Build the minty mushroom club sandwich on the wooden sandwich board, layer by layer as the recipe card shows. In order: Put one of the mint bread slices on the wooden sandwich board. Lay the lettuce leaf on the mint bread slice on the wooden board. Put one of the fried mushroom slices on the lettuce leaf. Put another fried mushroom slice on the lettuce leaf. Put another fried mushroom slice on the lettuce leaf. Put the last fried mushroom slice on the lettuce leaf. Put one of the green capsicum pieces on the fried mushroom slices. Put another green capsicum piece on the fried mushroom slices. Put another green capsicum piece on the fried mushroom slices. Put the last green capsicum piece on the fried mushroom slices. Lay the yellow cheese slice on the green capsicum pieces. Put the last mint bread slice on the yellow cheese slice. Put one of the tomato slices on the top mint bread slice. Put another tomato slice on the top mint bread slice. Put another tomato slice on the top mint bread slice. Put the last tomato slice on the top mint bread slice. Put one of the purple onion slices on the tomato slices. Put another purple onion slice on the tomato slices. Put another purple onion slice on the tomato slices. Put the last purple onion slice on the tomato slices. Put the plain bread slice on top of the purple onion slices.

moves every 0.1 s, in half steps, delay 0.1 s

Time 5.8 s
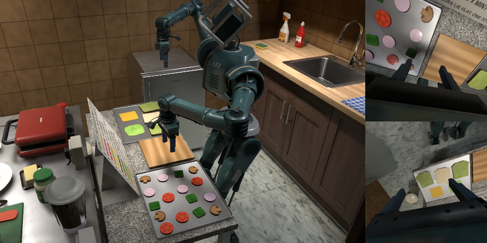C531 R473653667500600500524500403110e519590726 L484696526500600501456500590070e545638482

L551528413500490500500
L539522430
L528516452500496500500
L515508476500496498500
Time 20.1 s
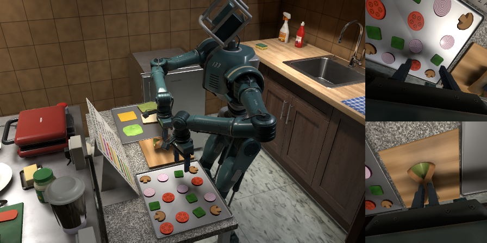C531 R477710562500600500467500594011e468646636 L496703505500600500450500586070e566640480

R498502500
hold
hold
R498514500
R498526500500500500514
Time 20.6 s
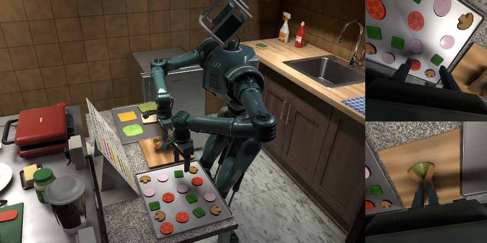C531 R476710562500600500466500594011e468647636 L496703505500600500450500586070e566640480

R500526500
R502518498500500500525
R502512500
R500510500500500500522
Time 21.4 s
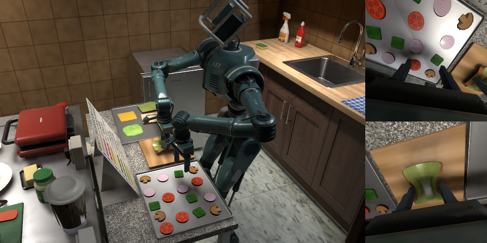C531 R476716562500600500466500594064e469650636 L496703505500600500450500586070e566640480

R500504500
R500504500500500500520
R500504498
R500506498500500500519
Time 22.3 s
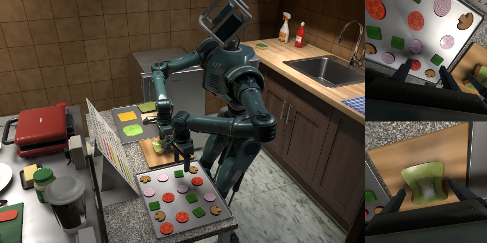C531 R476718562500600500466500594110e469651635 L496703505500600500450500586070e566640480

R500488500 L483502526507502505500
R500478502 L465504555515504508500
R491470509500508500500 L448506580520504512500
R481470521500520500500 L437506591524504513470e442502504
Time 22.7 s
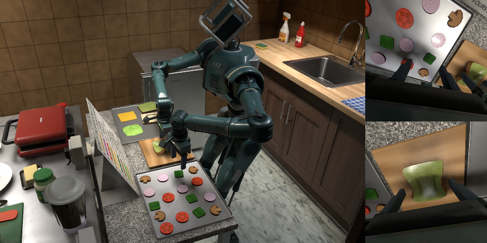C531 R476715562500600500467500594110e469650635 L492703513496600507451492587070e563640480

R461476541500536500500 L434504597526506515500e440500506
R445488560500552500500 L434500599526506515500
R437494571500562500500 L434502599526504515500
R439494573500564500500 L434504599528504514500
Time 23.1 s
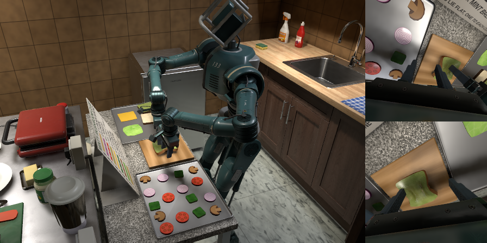C531 R467711571500600500496500600110e465647644 L478704533487596525456472585042e551641481

R439496571500564500500 L436504599528504514500
R438496569500562500500 L438500599528506514500
R438498569500562500500 L438500599528506514500
R439498571500564500500 L438502597528506512500e439524530
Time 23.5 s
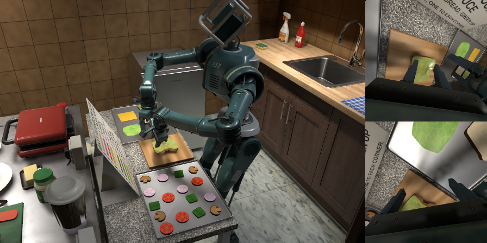C531 R454710586500600499541501591110e462647659 L464705554479587544463451579040e537646485

R439496573502564500500 L438502595528504512500e442528534
R437494575502562500500 L438502593528504512500e444532538
R439494573500562500500 L440506593528504512500
R442498568500558500500 L441512590526504513500
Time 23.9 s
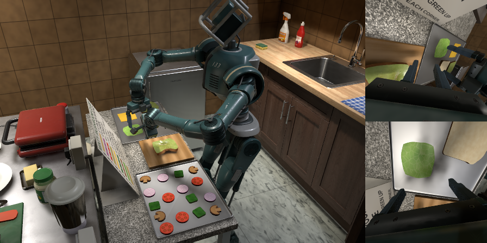C531 R441709601500600500578500563110e461646672 L451705573474575561471434569040e525652492

R456510552500544500500 L453520573519504510500
R474522532500526500500 L466522549513502506500
R488522514500512500500 L481514525507500505500
R494514503
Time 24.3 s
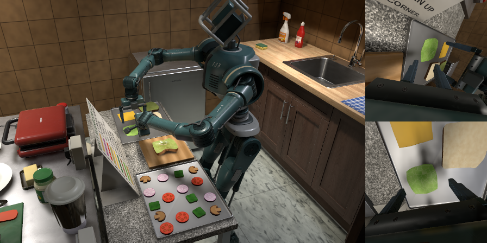C531 R433712611500600499592500538110e462647680 L442709587472565571476424560040e516661501

R500510498
hold
R500504500
hold
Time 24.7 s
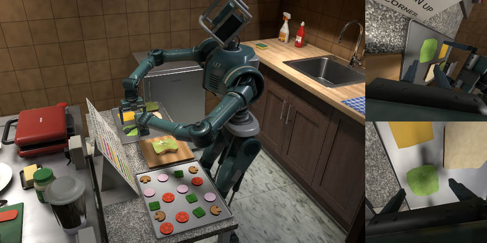C531 R433714611500600499593500538110e462648679 L442709587471564571477423560040e515662502

hold
hold
R494516499
R488534498
R488546500
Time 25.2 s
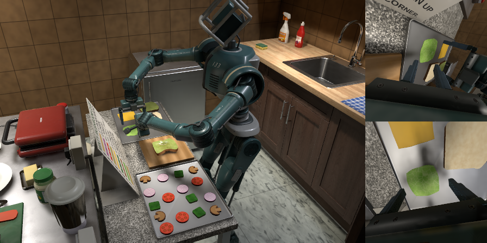C531 R432715611500600499592500538110e462649679 L442709587471564571477424560040e515662502

R492544501
R498536500
R498526498
R498516500
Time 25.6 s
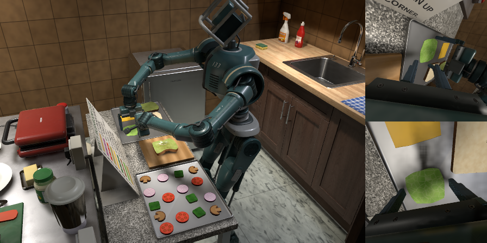C531 R431724611500600499592500538110e462653677 L442709587471564571477424560040e515662502

R498508500500500500460 L500502500
R500504500500500500460 L495508505
R500504500500500500460 L489516510
R500504500500500500460 L486522514
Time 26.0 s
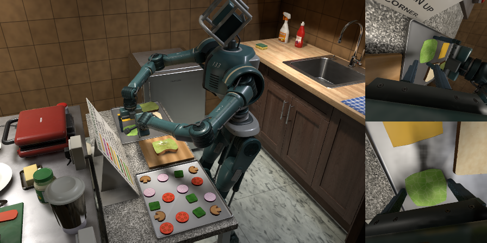C531 R431726611500600500592500538101e463654676 L442710588471564571477424560040e515662502

R498504500500502500490 L488522516
R500504500500500500490 L488520516
R502504500500500500490 L490518515502502500500
R502504500500500500490 L490518515
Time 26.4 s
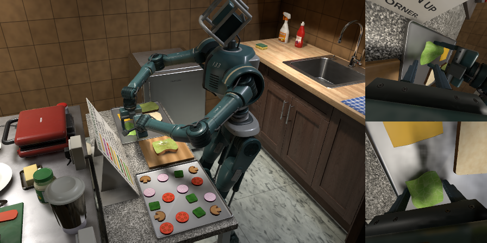C531 R430726611500600500593500538079e463654676 L439714591471564571477423560040e513665506

R498504500500500500490 L490518517
R498504500500500500490 L492516517
R498504500500500500490 L494514517
R500504500 L492508519
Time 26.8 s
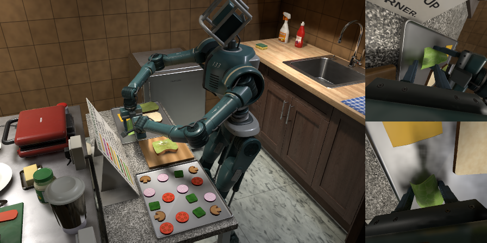C531 R430726611500600500593500538058e463654676 L437718594472564572477423560040e510667510

L493504523
L491502525
L489500526
L489500524
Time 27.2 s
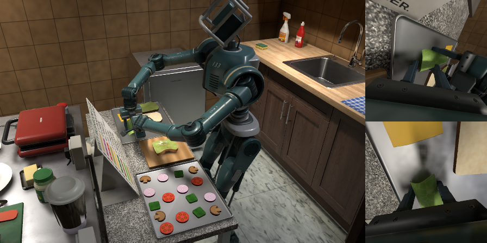C531 R430726611500600500593500538055e463654676 L436719599472564572477423559040e508668513

L490500519498498500486
L495502507
R500504500500500500520 L497502496500500500477
R500502500 L501504490
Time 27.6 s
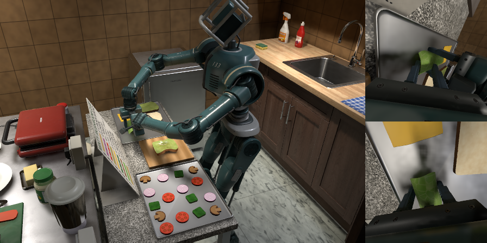C531 R430726611500600500593500538055e463654676 L434719603472564571477424560026e506668516

R500500500500500500540 L503506490500500500491
R498494500500500500534 L505508491500500500494
R498488500 L503508492
L501504496500500500495
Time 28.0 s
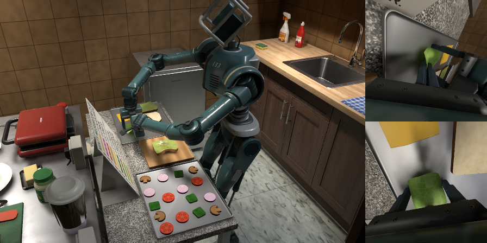C531 R431725611500600500593500538085e463654676 L434720601472564571477423560002e507669515

hold
hold
hold
R497472506 L503484496500500500506
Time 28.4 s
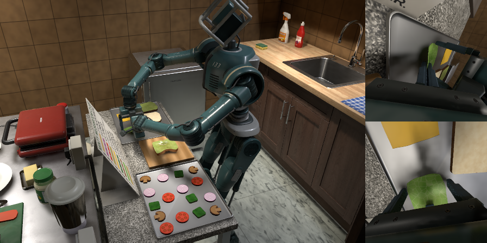C531 R430724611500600500593500538100e462653677 L435721600472564571477423560002e507669515

R490446517 L505464491
R485430536 L506444487e501464476
R482432549 L508434485e503458473
R482446547 L517428480e512460466
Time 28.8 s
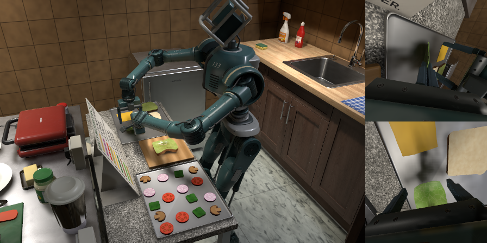C531 R428713616500600500593500538100e462649681 L436712598471564571477423560002e507665512

R487464536 L531426474e521460459
R492484519 L554442465502502500500e537464447
L571460460502504500500e553474441
L583478457500504498500
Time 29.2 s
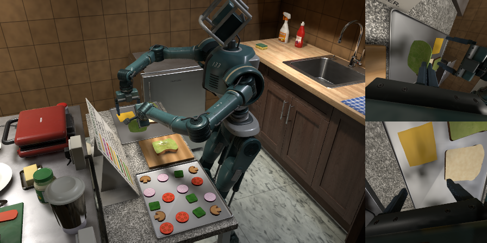C531 R426707622500600500593500538100e463644687 L444699592472564571477423560002e512656503

R500500500 L585486456500504498500
L587488454500504500500
L585490453500504500500
L575494444500504500500
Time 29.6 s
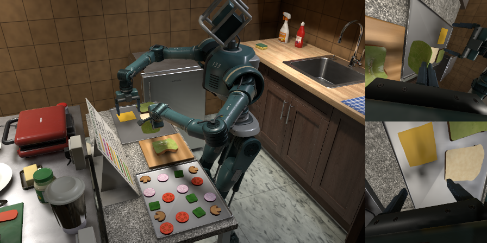C531 R426707622500600500593500538100e463645687 L462695583473564572478423560002e527653491

L560500438
L541504442
L523506457
L511506474500502498500
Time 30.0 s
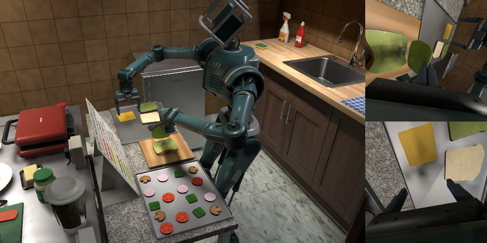C531 R426707622500600500593500538100e463645687 L474695571474564572479423561002e544651484

L504504485
L501502492
L501502494
hold
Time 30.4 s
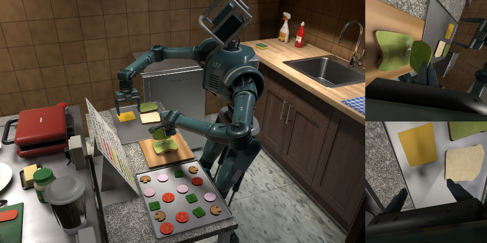C531 R426707622500600500593500538100e463645687 L475696568475564572479423561002e547651483

hold
hold
hold
L501516496500500502490
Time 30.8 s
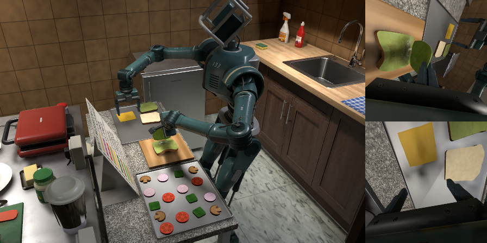C531 R426707622500600500593500538100e463645687 L475696568475564572479423561002e547651483

L503532490
L504538483
L506534481
L509532479
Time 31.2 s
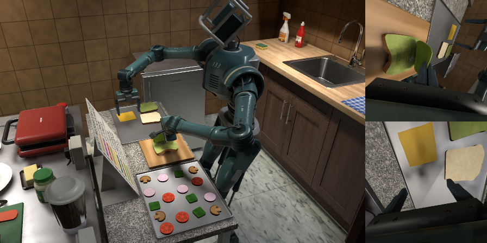C531 R426707622500600500593500538100e463645687 L475702565475564573480423561002e549652483

L511530474
L511530474
L509530475
L507530475
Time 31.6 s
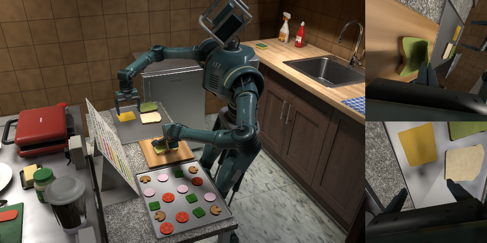C531 R426707622500600500593500538100e463645687 L478708560475564573480423561002e553653482

L505530477
L505530479e504498499
L506526483
L504516487
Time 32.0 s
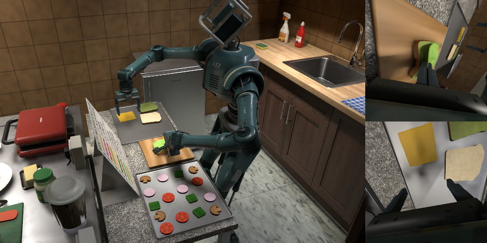C531 R426706622500600500593500538100e463645687 L479714556475564573480423561002e555654482

L503508496500500498514
L500498502500500500512
L497494506
L497494506
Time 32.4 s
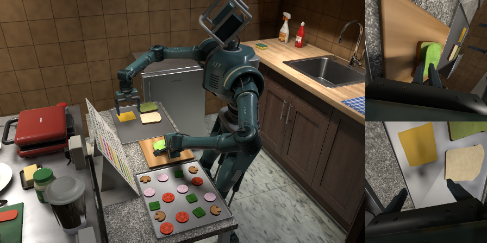C531 R426707622500600500593500538100e463645687 L479716555475564573480423561014e555654482

hold
hold
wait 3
L506498485
L510496468
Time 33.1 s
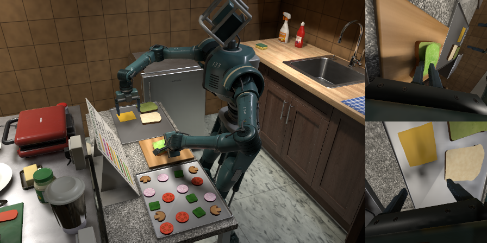C531 R426707622500600500593500538100e463645687 L479715556475564573480423561014e555654482

L513488458
L515478458498500498540
L527468460485502494540
L542464464468504490540
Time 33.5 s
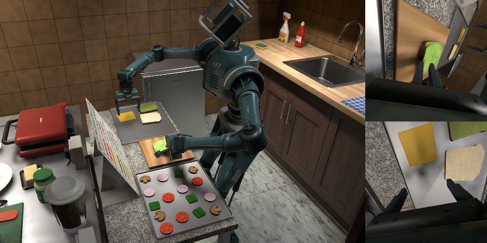C531 R426707622500600500593500538100e463645687 L482713548475565572479424561018e560651481

L555478458453504484500
L562498447445502481500
L565508443441502482500
L567508441439504482500
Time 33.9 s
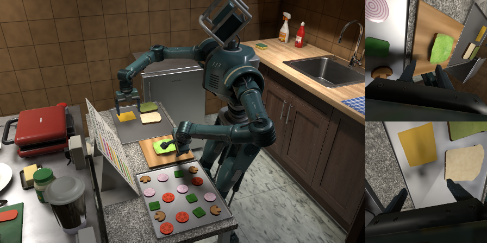C531 R426707622500600500593500538100e463645687 L492708539484585550474447581054e567645480

L567508441441504482500
L563510445445504483500
L547522459460502489500
L527532476475502493500
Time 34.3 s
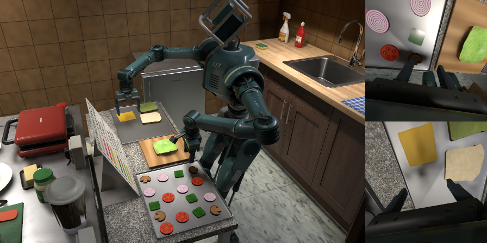C531 R426707622500600500593500538100e463645687 L506710527497599511472488595058e570643480

L513530490
L504520497
L500512498
L500508500
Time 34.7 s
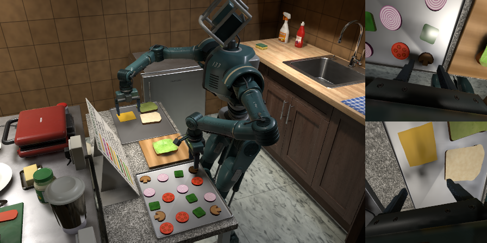C531 R425707622500600500593500538100e463645687 L510715524500600500472500596058e569644480

hold
hold
hold
L500522500
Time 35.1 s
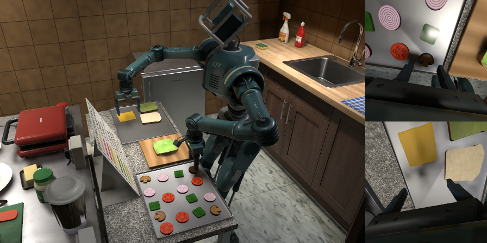C531 R426707622500600500593500538100e463645687 L510716524500600500473499596058e569644480

L500542500
L500544500
L498534498
L500520500
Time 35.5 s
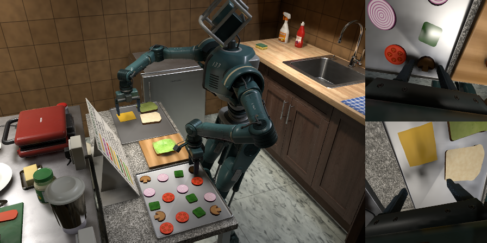C531 R426707622500600500593500538100e463645687 L510724524500600501473499596058e567646480

hold
L500500500
L500500500500500500485
hold
hold
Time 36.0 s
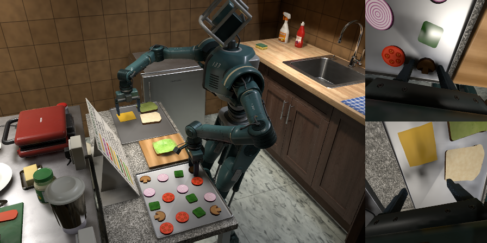C531 R426707622500600500593500538100e463645687 L510725524500600500473500596058e566647480

hold
hold
hold
L498490500
L498478500
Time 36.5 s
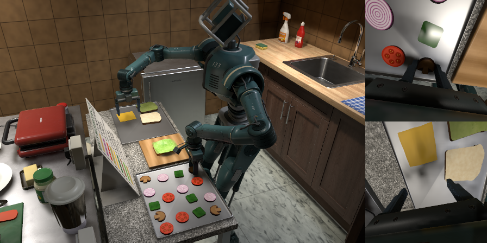C531 R426707622500600500593500538100e463645687 L510725524500600500473500596044e566647480

L493466507500504500500
L484462518500508500500
L463464539500518500500e444508503
L443470558500528500500e412514508
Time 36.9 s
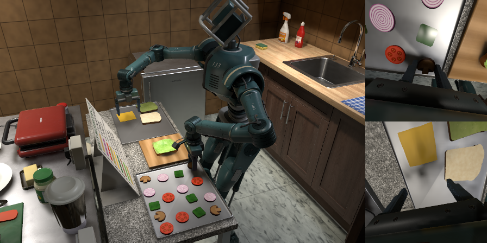C531 R426707622500600500593500538100e463645687 L508719525500600500475499597044e565646480

L433478569500536498500
L431482574500536498500
L433486573500536500500
L433486575500536502500
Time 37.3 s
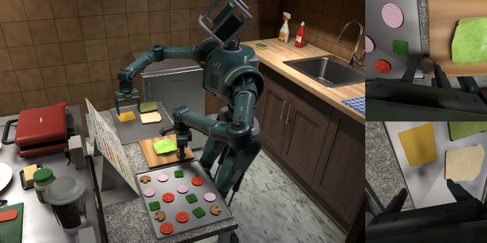C531 R425707622500600500593500538100e463644687 L495714539501600500498500600044e545650483

L431488574500536502500
L429486572500536500500
L431486570500536500500
L436488565500534502500
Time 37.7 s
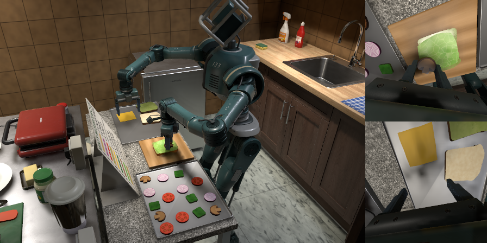C531 R426707622500600500593500538100e463644687 L480711554500600500525500597044e524653493

L450500551500526502500
L466510535500516500500
L482514518500508500500
L493514507
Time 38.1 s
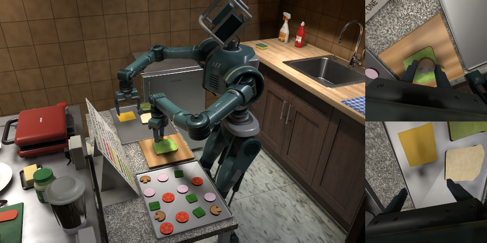C531 R426707622500600500593500538100e463645687 L469711565501600500543500590044e511653503

L498510500
L500506500
hold
hold
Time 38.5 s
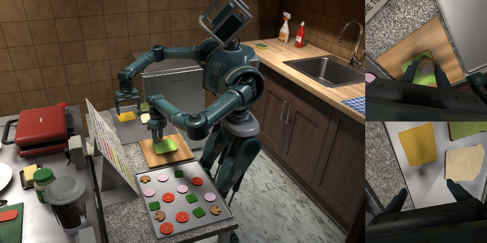C531 R426707622500600500593500538100e463645687 L468713566500600500544500590044e511654504

hold
L502514500
L502526500500502500500
L500528502
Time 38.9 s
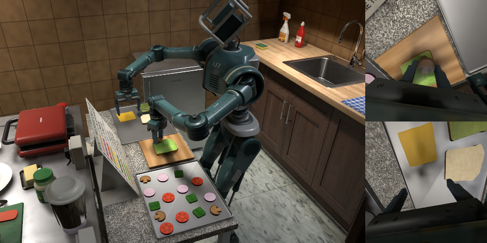C531 R426707622500600500593500538100e463645687 L469715566500600500544500590044e511655504

L498522502500500502509
hold
L500504500500500500500
L500500500
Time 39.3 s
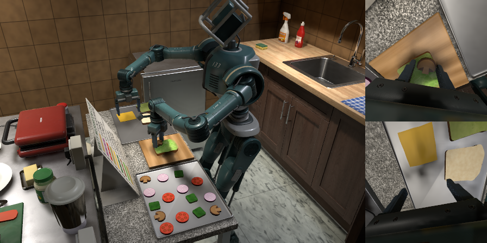C531 R426707622500600500593500538100e463645687 L469718566500600500544500590053e511657504

hold
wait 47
L500488500
L501478496500498500500
L512472480500488500500
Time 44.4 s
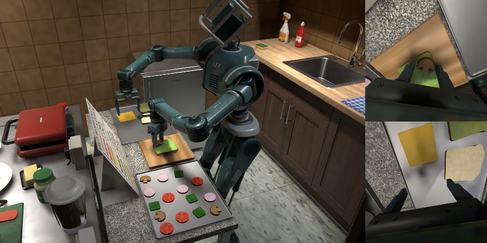C531 R426707622500600500593500538100e463645687 L469717566500600500544500590053e511657504

L523476459500474500500
L539484430500458500500
L550494409500446500500
L559500397500440500500
